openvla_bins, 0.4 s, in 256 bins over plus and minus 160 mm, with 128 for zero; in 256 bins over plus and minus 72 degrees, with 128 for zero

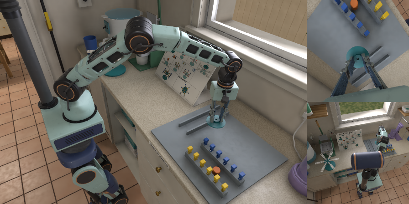R 287 70 967, 1 78 63, -100 3 -3, 29. Base. Camera 793, 0 -78 -63

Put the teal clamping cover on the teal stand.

105 107 139 128 124 125 0 128 128 128
